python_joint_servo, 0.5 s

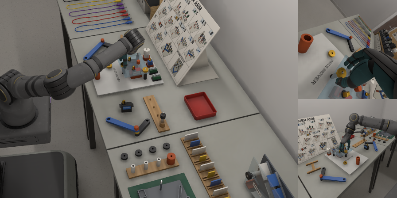R joints 44 64 92 76 -32 82 -65, 495 110 72, 1 0 -100, -15 99 -1, 36, tips 13 15 105, 17 64 105, 3 63 105. Torso joints 345. Camera 353 -1159 1134, 14 69 -71, 99 -16 4
arm.servo_j([0.765, 1.115, 1.606, 1.319, -0.559, 1.426, -1.131])
arm.gripper.move(0.036)
arm.move_thumb(0.013, 0.015, 0.105)
arm.move_index(0.017, 0.064, 0.105)
arm.move_middle(0.003, 0.063, 0.105)
torso.move(0.345)

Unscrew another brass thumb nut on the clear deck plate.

arm.servo_j([1.072, 0.816, 1.606, 1.724, -0.563, 0.886, -0.436])
